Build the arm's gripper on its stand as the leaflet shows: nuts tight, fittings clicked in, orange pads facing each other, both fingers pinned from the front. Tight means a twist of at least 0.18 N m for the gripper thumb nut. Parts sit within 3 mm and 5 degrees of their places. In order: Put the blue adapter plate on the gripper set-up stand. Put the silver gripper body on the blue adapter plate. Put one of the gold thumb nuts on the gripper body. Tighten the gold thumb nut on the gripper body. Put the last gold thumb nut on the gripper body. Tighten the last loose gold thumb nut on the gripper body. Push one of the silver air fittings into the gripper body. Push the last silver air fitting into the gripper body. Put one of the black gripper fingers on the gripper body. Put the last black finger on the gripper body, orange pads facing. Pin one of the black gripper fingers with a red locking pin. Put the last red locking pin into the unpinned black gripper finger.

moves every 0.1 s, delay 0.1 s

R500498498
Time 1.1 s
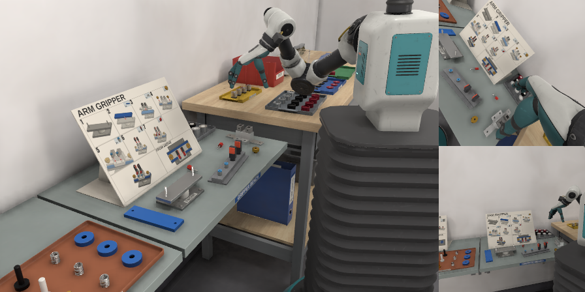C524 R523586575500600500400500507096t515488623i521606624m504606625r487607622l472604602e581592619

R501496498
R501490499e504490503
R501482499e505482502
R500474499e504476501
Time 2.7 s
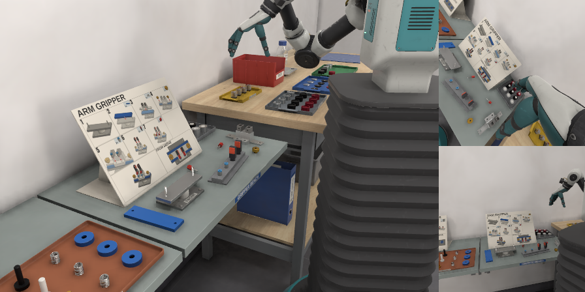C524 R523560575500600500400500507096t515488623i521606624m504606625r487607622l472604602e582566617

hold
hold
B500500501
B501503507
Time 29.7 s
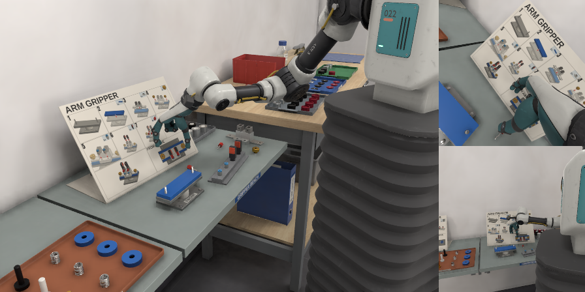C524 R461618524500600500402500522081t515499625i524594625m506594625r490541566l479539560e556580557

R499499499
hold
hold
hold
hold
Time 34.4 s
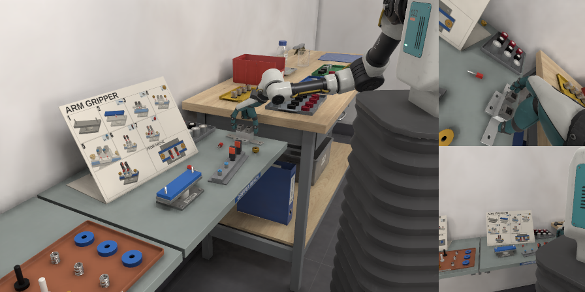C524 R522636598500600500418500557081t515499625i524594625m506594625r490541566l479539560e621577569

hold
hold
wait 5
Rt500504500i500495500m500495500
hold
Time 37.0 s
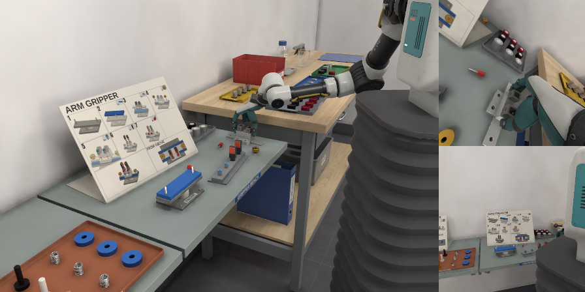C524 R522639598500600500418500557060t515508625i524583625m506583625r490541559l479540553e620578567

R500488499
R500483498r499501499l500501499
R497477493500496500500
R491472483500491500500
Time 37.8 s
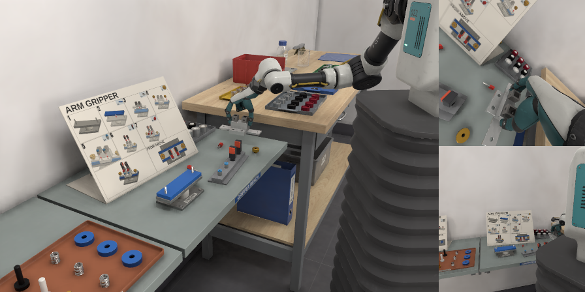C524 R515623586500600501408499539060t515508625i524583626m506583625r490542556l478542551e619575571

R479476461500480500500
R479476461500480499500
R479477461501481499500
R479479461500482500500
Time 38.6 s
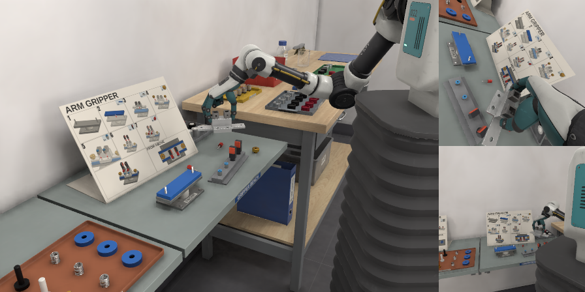C524 R498609556500600502401500487060t515508625i524583626m506583625r490542556l478542551e598585553

R478498455499481500500
R479500455499481500500
R479499455500481500500
R479500455500481500500
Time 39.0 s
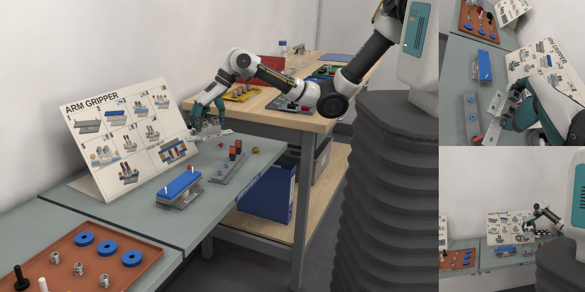C524 R488609535500600501410500456060t515508625i524583626m506583625r490542556l478542551e584587537

R480500455499481500500
R480500455499481500500
R480500455499481500500
R480500456500482500500
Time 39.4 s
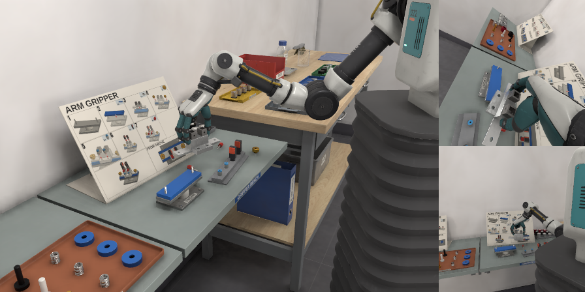C524 R479610516500600501426500433060t515508625i524583626m506583625r490542556l478542551e572584522

R480501457500482500500
R481503458499482501500
R485510465499485501500
R491519478500491500500
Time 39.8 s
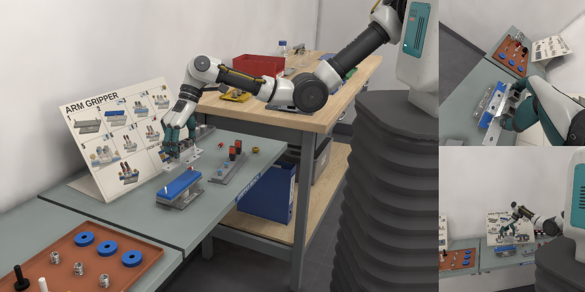C524 R470613498500600500446500416060t515508625i524583626m506583625r490542556l478542551e560574511

R496519490500496500500
hold
R501499499
hold
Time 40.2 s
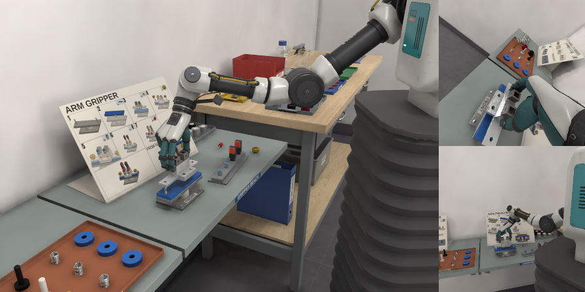C524 R468619494500600500452500413060t515508625i524583626m506583625r490542556l478542551e556570508

hold
hold
R500499497500500499500
R499500496499500497500
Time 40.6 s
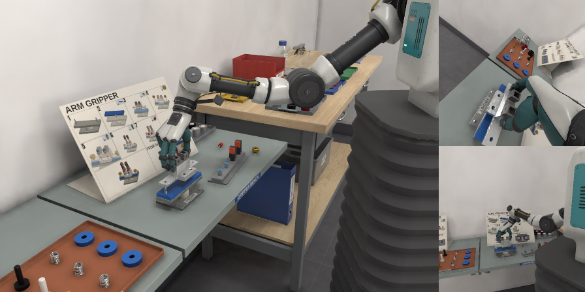C524 R469620494500600500451500413060t515508625i524583626m506583625r490542556l478542551e556570508

R499500496
hold
R501499499
R501500499
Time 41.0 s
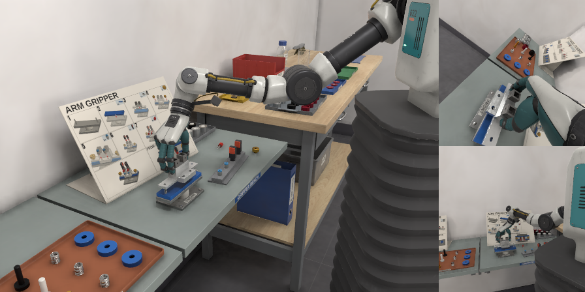C524 R468620493503600499451500413060t515508625i524583626m506583625r490542556l478542551e554568508

R501501499
R501501499
hold
R501499499
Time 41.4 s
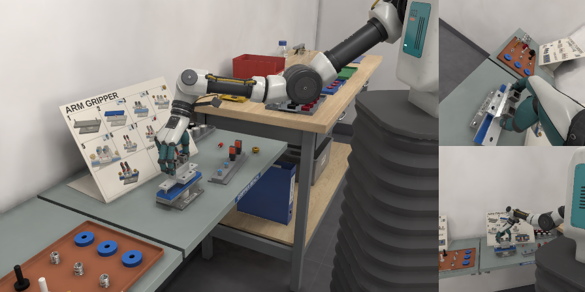C524 R468622493503600499451500413060t515507624i524582626m506583625r490542556l478542551e554568508

hold
hold
hold
hold
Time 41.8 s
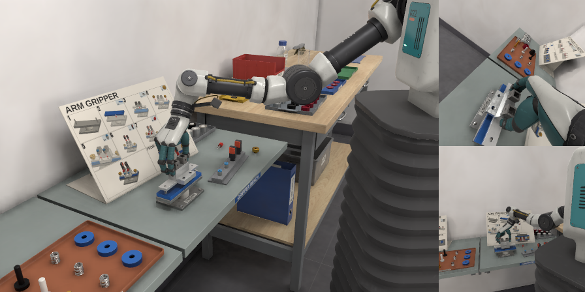C524 R468622493503600499451500413060t515507624i524582626m506583625r490542556l478542551e554568508

R502497499
hold
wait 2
R501500499
R501503499
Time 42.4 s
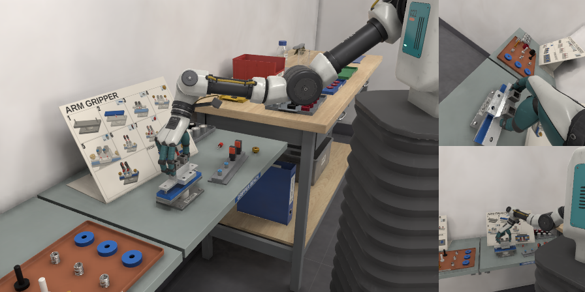C524 R468622493503600499451500413060t515507624i524582626m506583625r490542556l478542551e555568508

R502505499
R502505499
R502504499
R501502499499500500500
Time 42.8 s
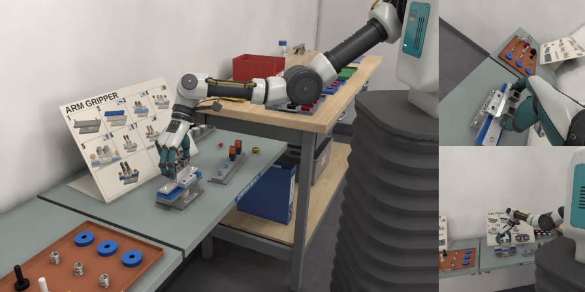C524 R468625493503600499451500413060t515507624i524582626m506583625r490542556l478542551e555568508

hold
hold
R501498499
hold
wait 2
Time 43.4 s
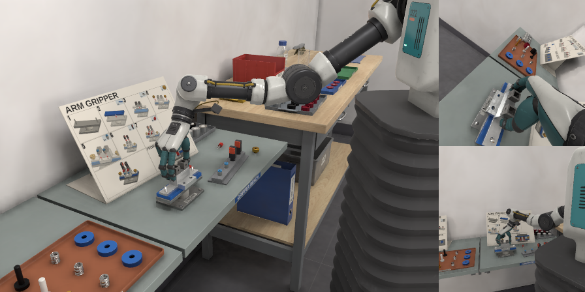C524 R468626493503600498451500413060t515507624i524582626m506583625r490542556l478542551e554568508

hold
R501499499t501517499i499492499m500492499
Rt500499500i500499500m500499500
Rt500498500i500502500m500502500
Rt500497500i500504500m500504500
R502499500t500492500i500511500m500511500r500500502l500499501
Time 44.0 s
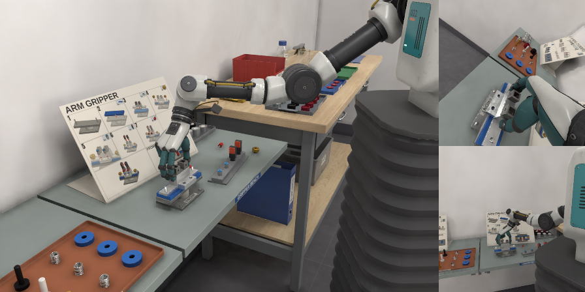C524 R468626493503600498451500413064t515505624i524583626m506584625r490542556l478542551e554567508

Ri500510500r500499504l501497503
Rt500497500r500499503l500499503
Rr500499506l501499505
R501491499
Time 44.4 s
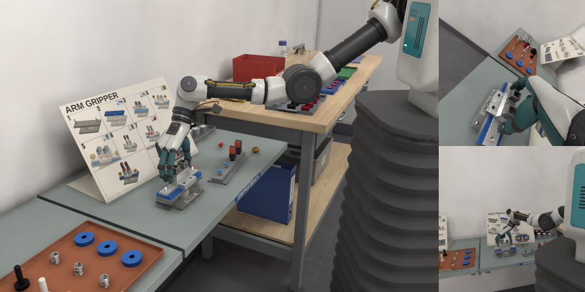C524 R468626493503600498451499413082t515498624i524594626m506594625r490541560l478540554e554568508

R501478498t500501500r500499505l501499504
R504467506r500500502l500500502
R509463520500500501500r500500501
R513466535500501502500
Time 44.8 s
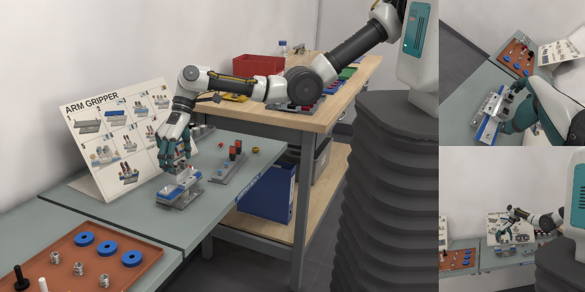C524 R469617495502600498451499413081t515499624i524594626m506594625r490540566l479539559e555569508

R515472544500502503500
R517477547500502502500
R517478548499502502500
R517479548499502503500
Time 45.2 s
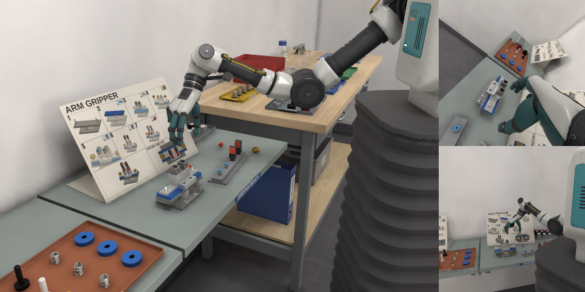C524 R475606514498600498449497414081t515499624i524594626m506595625r490540566l478539559e561574521

R517480548500502503500
R517480547500501503500
R517479546499501502500
R518480547499502502500
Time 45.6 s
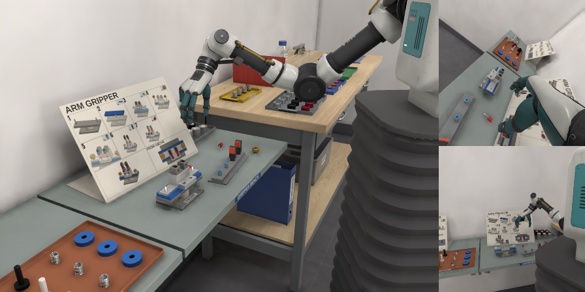C524 R481598534493600497447494415081t515499624i524594626m506595625r490540566l478539559e567575539

R518479548500502503500
R518480549500502503500
R518479548499502503500
R518480548499502503500
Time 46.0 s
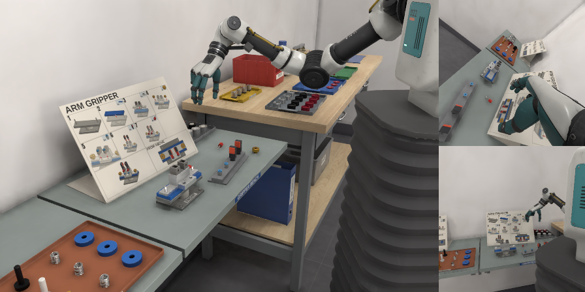C524 R488590555489599497445491417081t515499624i524594626m506595625r490540566l478539559e576569559

R518480547500502503500
R518480548500501503500
R517479549500501503500
R517480549500502503500
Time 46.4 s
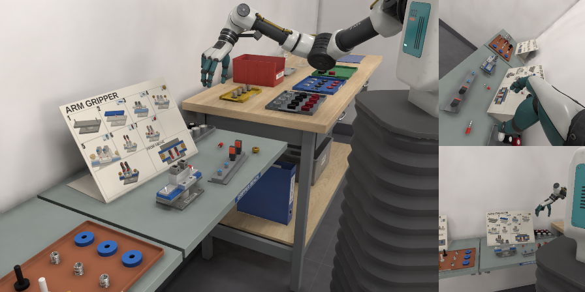C524 R495582577485599496444488418081t515499624i524594626m506595625r490540566l478539559e586558575

R518480548500502503500
R519480548500502503500
R518480546500502503500
R517481543500501503500
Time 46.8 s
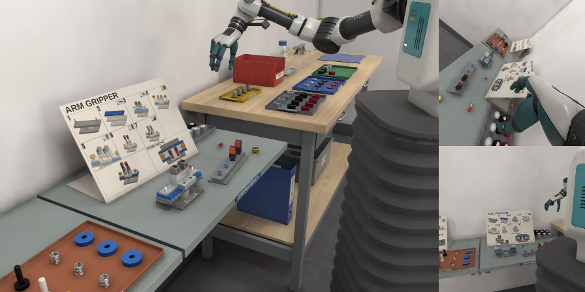C524 R502574598480598496442485420081t515499624i524594626m506595625r490540566l478539559e592547584

R514482537500501503500
R510486527
R505493511
R502498500
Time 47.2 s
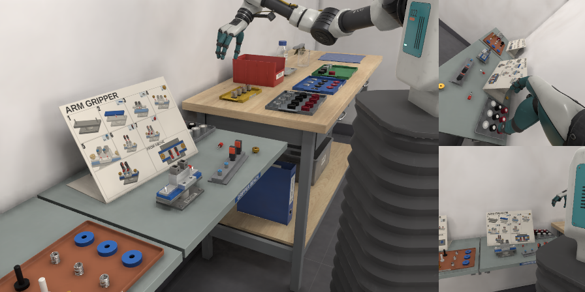C524 R506568612477597496442483421081t515499624i524594626m506595625r490540566l478539559e590539586

hold
hold
hold
hold
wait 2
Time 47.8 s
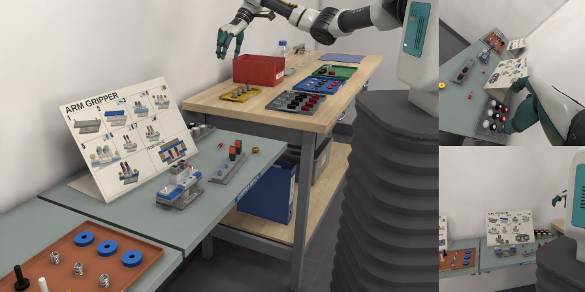C524 R506568612477597497442483421081t515499624i524594626m506595625r490540566l478539559e589539586

B501497503
B504489511
R501499499 B508477523
B511467534
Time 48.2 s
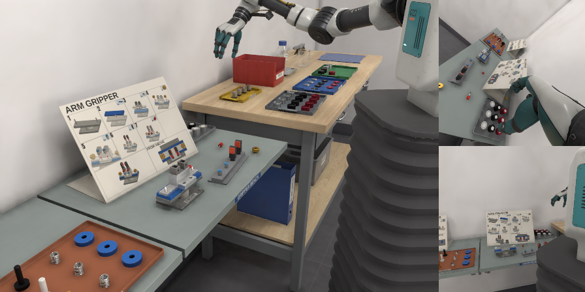C524 R503567611477597496443484419081t515499624i524594626m506595625r490540566l478539559e587539587

B514459543
B517454548
B518452549
B516455546
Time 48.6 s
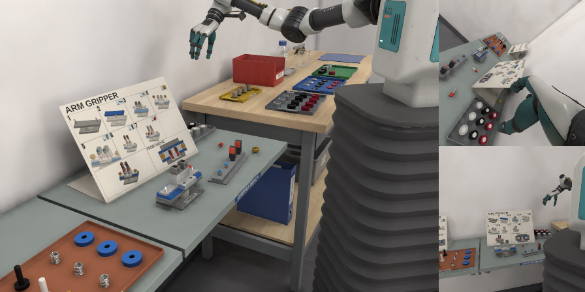C524 R477568614478597493454483413081t515499624i524594626m506595625r490540566l478539559e566539598

B514461540
B511470531
B507481520
B502493509
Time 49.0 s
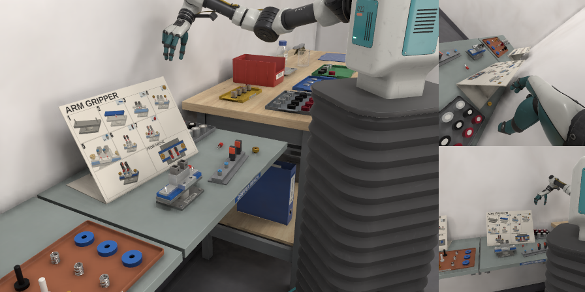C524 R454569612479597491464483408081t515499624i524594626m506595625r490540566l478539559e545539608

hold
hold
R504499500
hold
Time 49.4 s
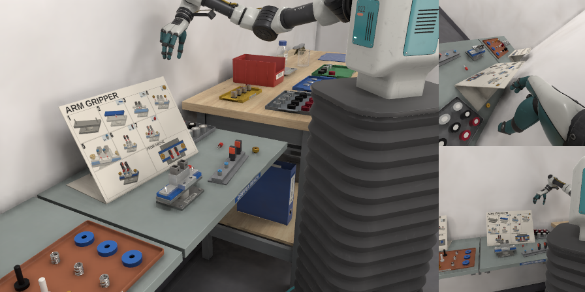C524 R455567610479597491465484408081t515499624i524594626m506595625r490540566l478539559e542539609

hold
hold
hold
hold
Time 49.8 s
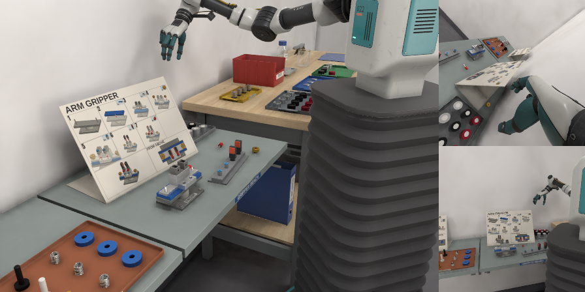C524 R454568612479597490465483408081t515499624i524594626m506595625r490540566l478539559e542539608

hold
hold
R502500499
R501504499e498505498
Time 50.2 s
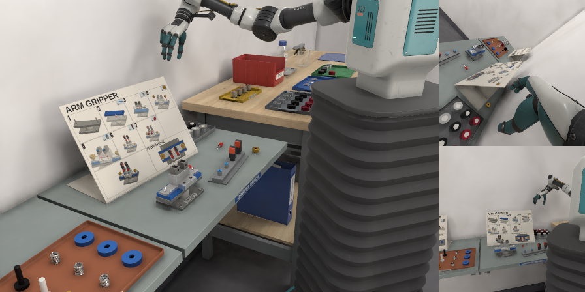C524 R454568611479597491465483408081t515499624i524594626m506595625r490540566l478539559e542539609

R501510498e498512498
R502516498e498519499
R502520498e498522499
R502524499e498523499
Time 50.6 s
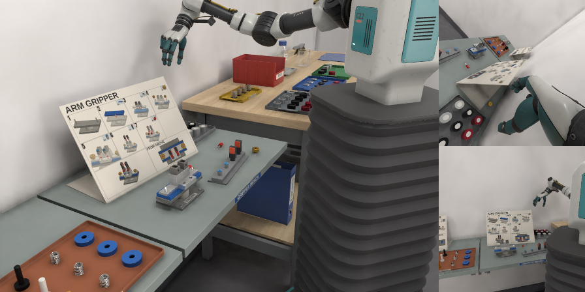C524 R454574611479597491465483408081t515499624i524594626m506595625r490540566l478539559e542544609

R502525499e499523499
R502522499e499522500
R502519498e498521500
R502518498e498521500
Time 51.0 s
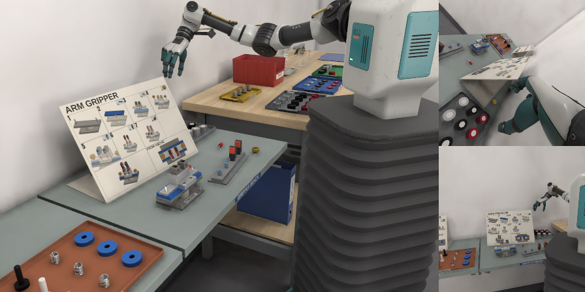C524 R454585611479597491465483408081t515499624i524594626m506595625r490540566l478539559e542554609

R502519499e498521500
R502520499500500500500e498521500
R502518499e499520501
R502519498e499521501
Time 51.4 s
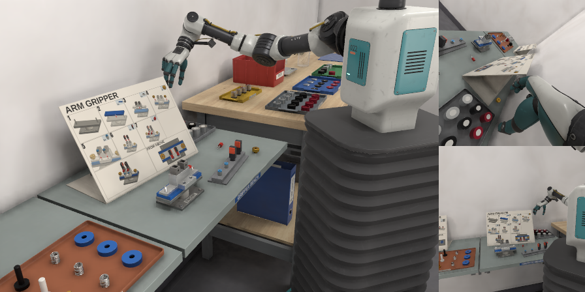C524 R454594611479597490465483408081t515499624i524594626m506595625r490540566l478539559e543562610

R502521498e499522501
R502521499e499521501
R502519499e499519502
R502518499e500518502
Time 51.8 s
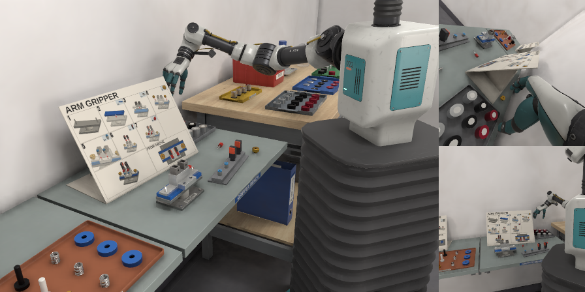C524 R454603611479597491465484408081t515499624i524594626m506595625r490540566l478539559e543571611

R502518499e500518502
R502518499e500518502
R502517499e500517503
R502516499e500517503
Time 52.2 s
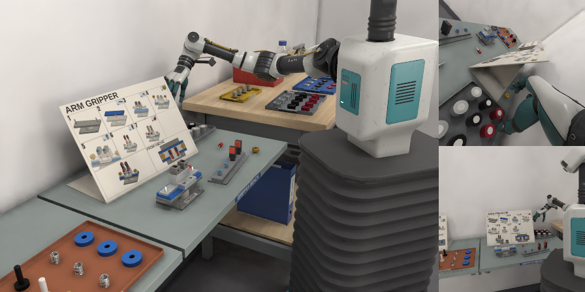C524 R454612611479597490465483408081t515499624i524594626m506595625r490540566l478539559e544578613

R502511499e501514504
R502505498e500509503
hold
hold
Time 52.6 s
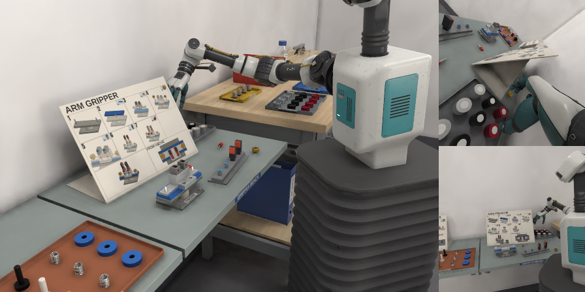C524 R454617611479597491465484408081t515499624i524594626m506595625r490540566l478539559e545584615

hold
R503500499
hold
R499501498t500508500i500492500m500492500
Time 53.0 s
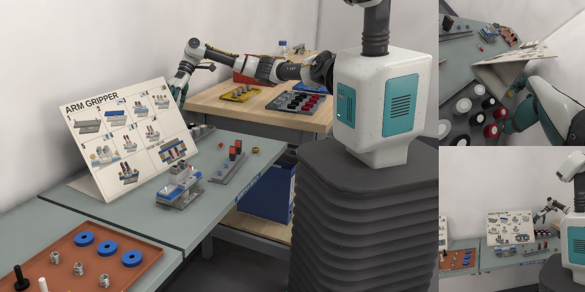C524 R454617611479597490465483408081t515499624i524594626m506595625r490540566l478539559e545583615

R491506495500502501500t500512500i500489500m500488500
R483512491501504501500t500511500i500489500m500488500
R476516488501505500500t500511500i500489500m500488500
R472518486501505500500t500510500i500489500m500493500
